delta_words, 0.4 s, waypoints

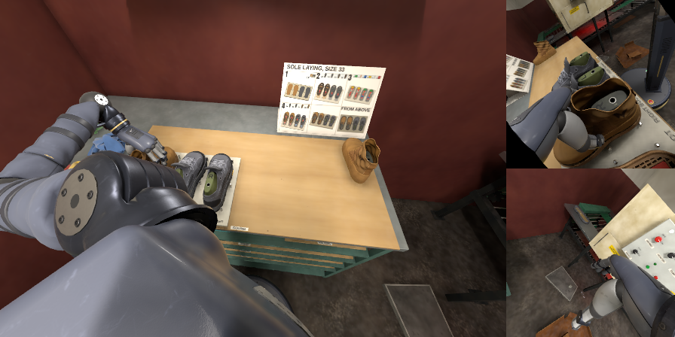R 561 277 -106, 0 100 0, 94 0 34, 96, tips 15 -12 123, 21 106 124, 4 106 125, -13 107 122, -28 104 102. L -360 513 393, -6 98 -20, -98 -2 18, 62, tips 15 -11 125, 21 -87 126, 4 -88 125, -12 -85 121, -27 -85 109. Base. Head 45 53. Camera 642, 0 80 60, 100 0 0

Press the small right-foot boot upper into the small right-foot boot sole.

R near 1 tipaway 0t500500500 L right 1 down 7 away 4 tipaway 1 ccw 2 tipleft 1 close 14t501466493i500517499m500514498r500505500l500500500 B500500500
